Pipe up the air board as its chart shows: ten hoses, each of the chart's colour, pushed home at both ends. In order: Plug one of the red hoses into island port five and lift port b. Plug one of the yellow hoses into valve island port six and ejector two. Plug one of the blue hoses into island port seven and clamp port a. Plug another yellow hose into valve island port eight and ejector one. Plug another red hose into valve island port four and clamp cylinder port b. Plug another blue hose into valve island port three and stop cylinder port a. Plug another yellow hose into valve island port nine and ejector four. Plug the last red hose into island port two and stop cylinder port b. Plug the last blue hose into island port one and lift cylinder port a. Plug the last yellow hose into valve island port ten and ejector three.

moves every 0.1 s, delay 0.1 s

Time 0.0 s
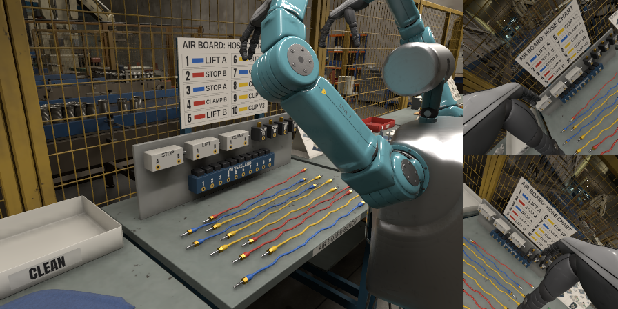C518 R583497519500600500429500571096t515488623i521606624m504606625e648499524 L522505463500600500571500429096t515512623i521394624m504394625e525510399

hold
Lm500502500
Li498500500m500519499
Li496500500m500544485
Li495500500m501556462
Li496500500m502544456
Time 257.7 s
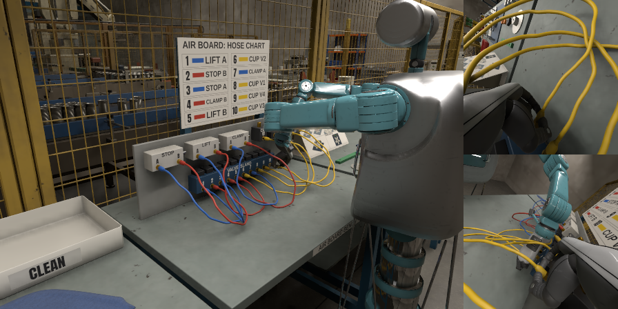C518 R565592602498600502430500429002t519534606i518557607m507545563e648547603 L547624585450586510432469433000t519464606i519443606m507455563e537552501

hold
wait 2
Rt500505498i501496498 Lt500495498i501504498
Rt499500500i500499500 Lt500499500i500501500
Rt500499500i500501500 Lt500501500i500499500
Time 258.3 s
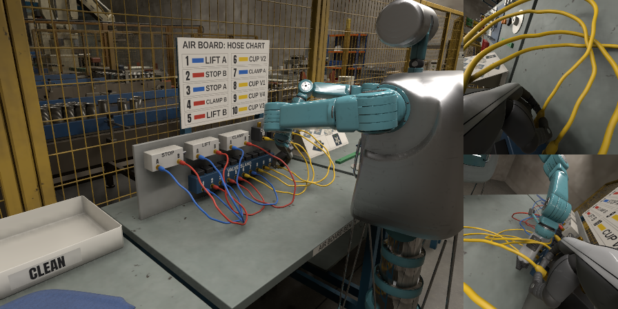C518 R565592603498600502430500429003t519534606i518558607m507545563e648547603 L547624585451586510432469433002t519466606i519443607m507455563e537552501

Rt500498500i500502500 Li500499500
Rt501497500i500502499 Lt499501499i500498499
Rt500497501i500503500 L495498500t499502500i499498499
Rt500497500 Lt499503499i499497499
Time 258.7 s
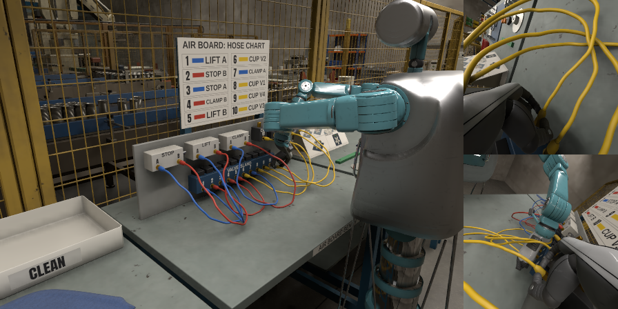C518 R565592603498600502430500429006t519531607i518560607m507545563e648547603 L546624586450586510433469433005t520467607i518441607m507455563e537552501

Rt499499499i499503500m500499503 Lt499503499
Ri499502500m500499506 Li500499500
Lt500501500
R501500498t499501500m500500506 L499499496t500499500
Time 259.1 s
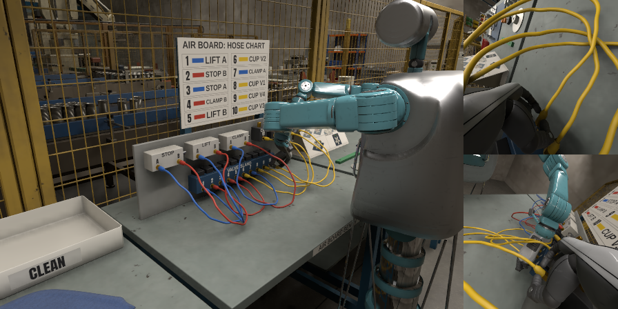C518 R564592603498600502430500429009t519529606i518563607m507544565e648547603 L546624586450586510433469433009t518471606i518438606m507455563e537552501

R505501494m500500506 L503500492
R508501491 L506500489e493495494
R509501491i500501501 L509500488500500498500
R507501493 L508500491i500499501m500501505
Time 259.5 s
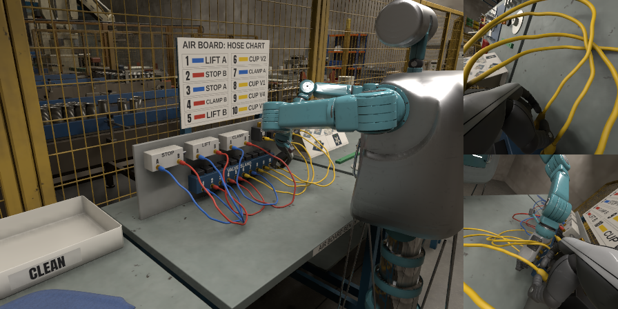C518 R566592601498600502430500429009t518530606i518563607m507544573e651547604 L548624584450586510433469433009t518470606i518438606m507455563e535551500

Li499498501m500501506
R500500499 L500501498m500500506
Lt499500501m500500506
Rt500505500i501495500 Lt499495501i500504501m500501506
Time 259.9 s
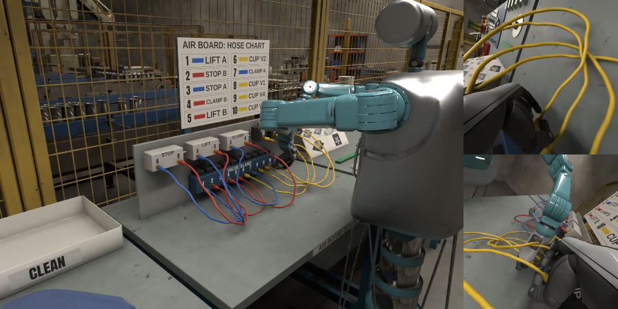C518 R568593599498600502430500429009t518530606i518564608m507544574e653547604 L550625581451587510432470433009t518470606i518436607m507456569e534550498

hold
Ri501495500
Ri500495500 Li501505500
Ri500495500 Lt500499500i501505500
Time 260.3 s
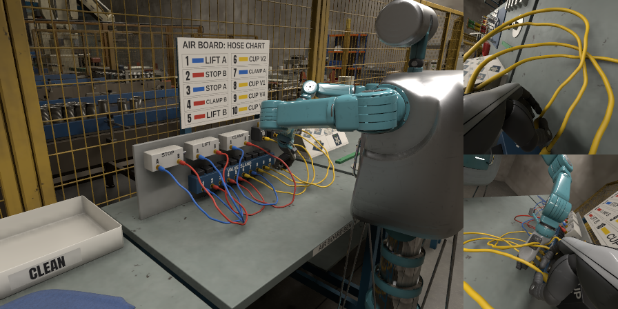C518 R568593599498600502430500429003t518534606i519560608m507544574e653547604 L550625581452587510432470433002t517466607i518440608m507457574e534550498

Rt500501500i500495500 Lt500499500i501505500
Rt500502500i501495500 Lt500498500i500505500
Rt500503500i501495499 Lt500497499i500505499
Rt500504500i501494499 Li501506499
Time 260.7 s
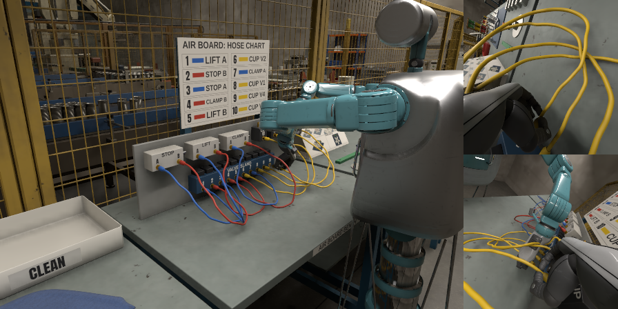C518 R568592599498600502430500429000t518535607i519555609m507544574e653547604 L550625581452587510432470433000t518464607i519445608m507457574e534550498

Lt500496499i501503499
Rt500503498i501496497 Lt500496497i501505497
Rt501512493i502488492m500500498 L500500500t501488493i502512492m500500497
R498500502t502519487i504482486m500500497 L498500502t503481488i504518487
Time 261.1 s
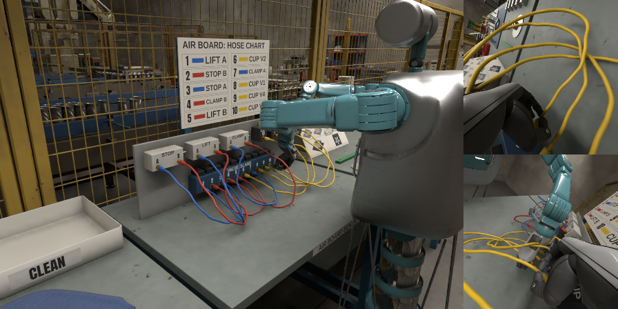C518 R568592599498600502430500429000t518536607i519553609m507544574e653547604 L550625581452587510432470433000t518464607i519446609m507457574e534550498

R496500504t502521486i504481485 L496500505t502480487i504519486m500500497
R494499506m500500497 L493500507m500500497
R493500508t502520487m500500497 L491501508m500500497
R492500509500500500500m500500497 L490501509m500500497
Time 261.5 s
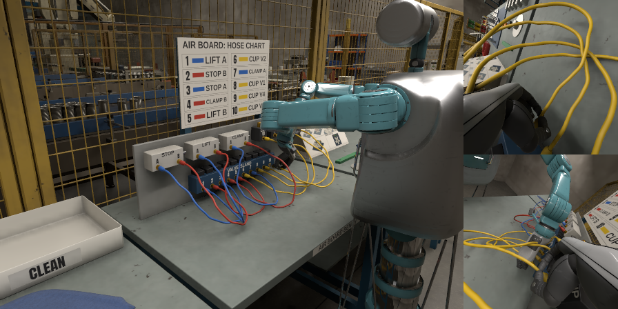C518 R567592600498600502430500429000t518537606i519552608m507544571e651547604 L549625582452587510432470433000t518463606i519447608m507457571e535551499

R492500509m500500497 L490500509m500500497
R491500510m500500497 L488500510m500500497
R491500510m500500497 L487501510m500500497
R493500509m500500497 L488501509m500500497
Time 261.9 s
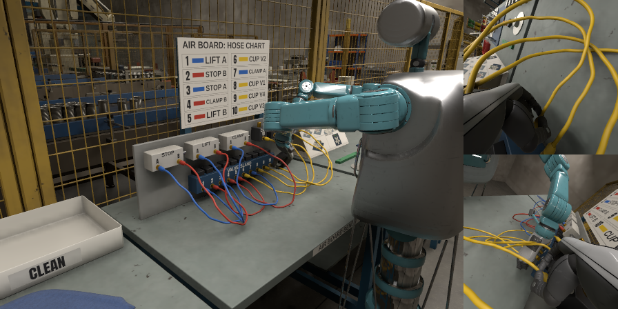C518 R565592602498600501430500429000t518537606i519552608m507544566e647547602 L547625585451587511432470433000t518463606i519447607m507457566e537552501

R495500507m500500497
Rm500501498 Lm500499498
hold
hold
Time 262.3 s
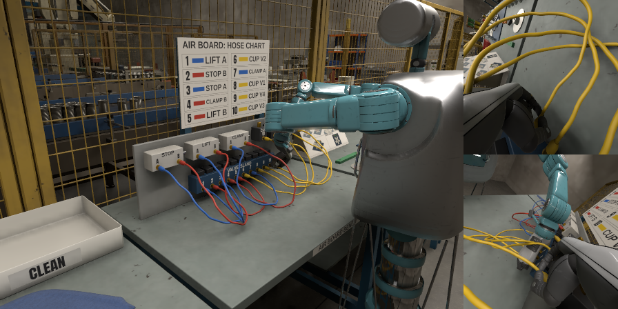C518 R564592602498600501430500428000t518537606i519552608m507545563e647547602 L546625586451586511432470433000t518463605i519447607m507456564e537552501

R498500503t502519488i504482487e503496501 L496501501t502481489i504518488m500499499
R500500500t501514492i503488491m500500502e506497502 L499501498t501486492i502512492m500500502
R500500500t500503497i500501497m499499507e504497502 L499501499t500497498i500500498m500500506
R500498500t500495500i499510500m499499506 L499499499t500505501i499491500m500503509
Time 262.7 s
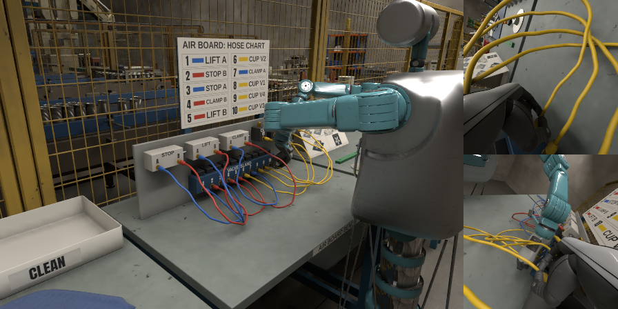C518 R565592602498600502430500429000t518537606i519552608m507545563e648546603 L547625585450586512433470432000t518463606i519447607m507455563e536551500

R503490497t499493500i498511500m499499508 L502490496t499506501i498489500m500501508
R506481493t499492502i499511501m500500505 L506479494t499507501i498489501m499500506
R509479491t499496500i499505500m500499504 L508466491t500504501i499495501m500500502e490476495
R510481490t500499500i500501500m500500502 L509456490t500501500i500500501m500499502e489470493
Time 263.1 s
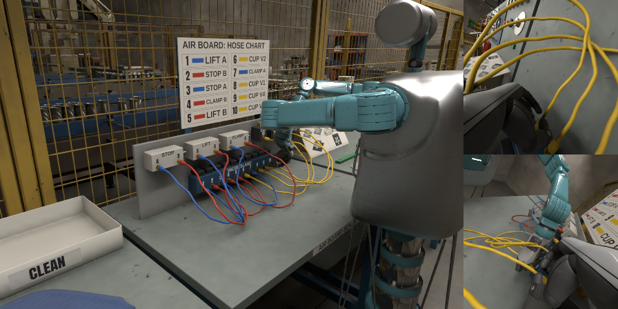C518 R567587600498600502430500429009t518530607i518564608m506544573e652543604 L548619583451586511432470433008t517469606i518436608m506457573e533546499

R509486491t500501500 L509450492i500502500e491468494
R508489491 L509446493t500499500
R508489492i500499500 L509443492
R509488491t500498500i500501500 L508442490500499499500t500502500i500498500
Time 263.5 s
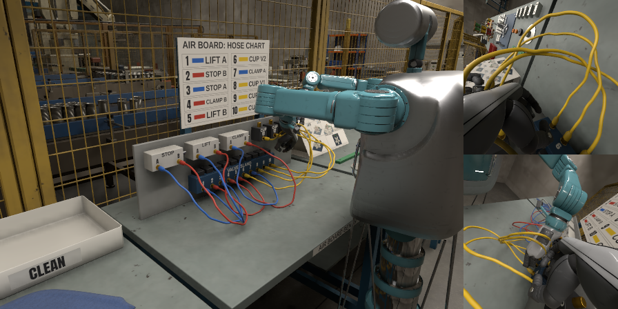C518 R570581596498600502430500429008t518531607i518564608m506543574e656541606 L551599580451587510432470433008t517470607i518437608m507456574e529533495

R509489488499503500500 L502446482501496498500t500502500
R509491485499507499500t500497500i500502500 L495449474502493496500t500503500i500497500e484470472
R508491481500510500500t499496500i499505500 L488459463503489494500t500504500i500496500
R507492481500512500500t499497500i499504500 L480475455503486492500t500503500i500498500
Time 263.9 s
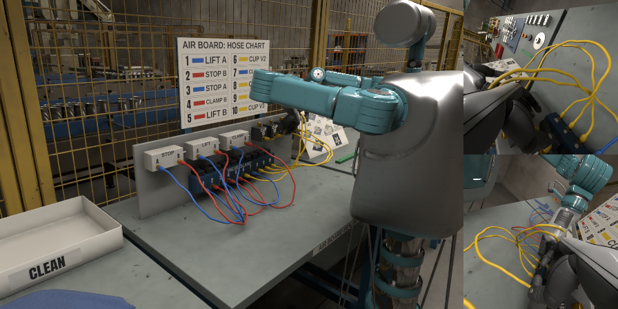C518 R573577592499600501426499433011t518529606i518565608m506543574e660540606 L551581573453588508436471429011t517471606i518435608m507456575e526525489

R504494483500514500500t499494501i499506500 L475485453503485491500t499506500i499494500
R504494483499514500500t500497500i500502500 L473488453503485492500t499502500i499498500
R505493482499514500500t499493501i499506500e505497500 L473489452503485492500t499507500i499493499e483499442
R505493482500515500500t500498500i500502500e508489500 L473490451503485492500t500502500i500498500e488500439
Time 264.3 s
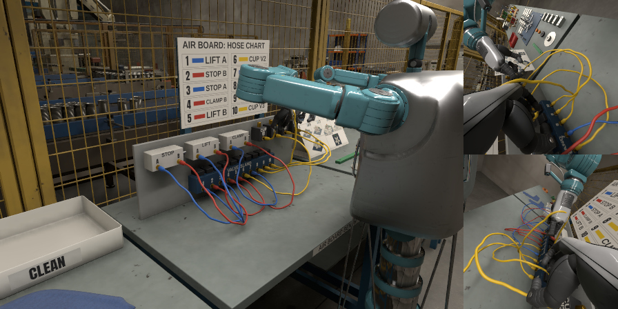C518 R575575585499600501414500448019t517523607i517571608m506543574e665537607 L541575553462592502449480416019t517476606i517430608m507456575e516523468

R504494482500515500500t498493500i499507499 L472492451503485492500t499507501i499493500
R503495483499514500500t500498499i500501499 L471495451502485492500t500502500i500498500
R503495484499514500500t499493503i499506503 L471495452501485492500t499507503i499493503
R504494484499514500500t500497500i500502500 L471495452501485492500t500502500i500498500
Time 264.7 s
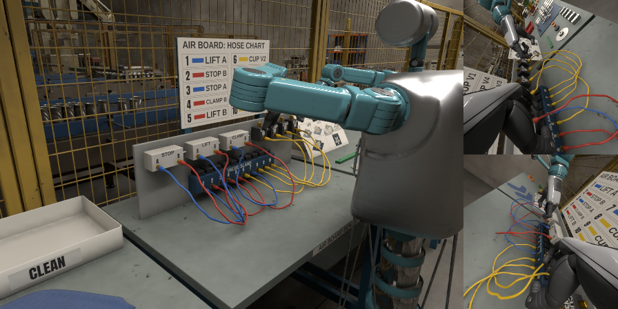C518 R577572577499600501405499468027t516518607i516576607m506543574e668534607 L530571532472596499468490406027t516482607i516424608m507456575e512524442

R504494483500515500500t499492507i499508508 L471495452501485492500t499507506i499493506
R504494482500515500500t499495506i499504504 L471494452502485492500t499504505i499498502
R504494482499514500500t499493510i499509512 L471494452502485492500t499507508i499493509
R504494483499514500500t500496508i500501504 L472494452501485492500t500503505i500497505
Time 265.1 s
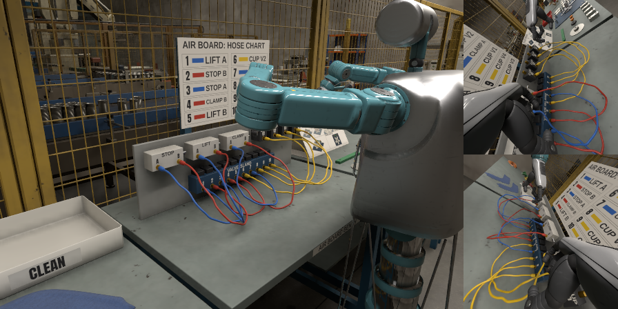C518 R579569569499600501400499491038t515511613i515583614m506543574e667530607 L517568509486599498491496400036t515488613i515418612m507456575e519531413

R503494483499514499500t500496507i500506509 L472495453501485492500t500505507i500493511
R503495484500514499500t501499503i501501502 L473495455501486493500t500503504i500497505
R503496487500511500500t500495504i500506505e489488497 L478496462501488494500t500504506i500495506
R502497491500508500500t499494503i500505502 L484497473501491496500t500506505i500495503
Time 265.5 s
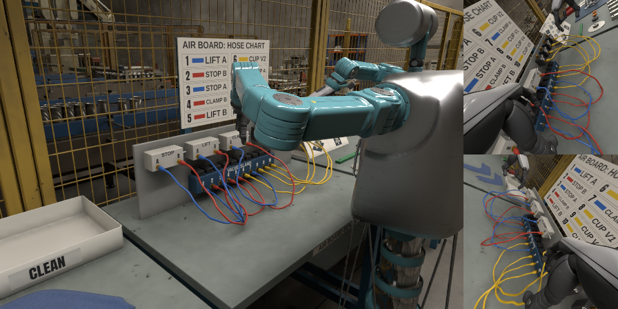C518 R580567563500600500400500509045t515506621i515589623m506543574e662527606 L508566491496600498509499400045t515493619i515411623m507456575e527534400

R501498495i500505503 L492498486t498506504
R500499499500501500500t501496501 Lt500505502
R500500500
Rt501499500
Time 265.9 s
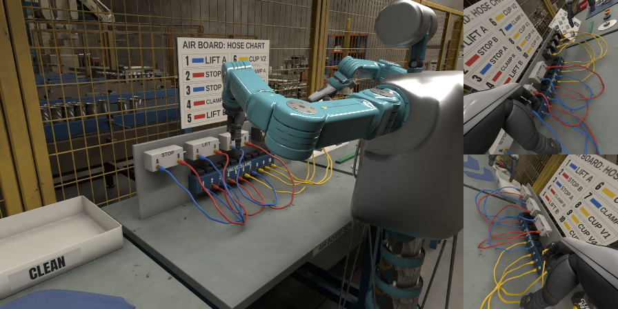C518 R581566561499600501401499517053t514500624i515594625m506543574e660524605 L504565484500600499517499402054t514500624i515406626m507456575e530536396

L500500500500500499500
hold
hold
hold
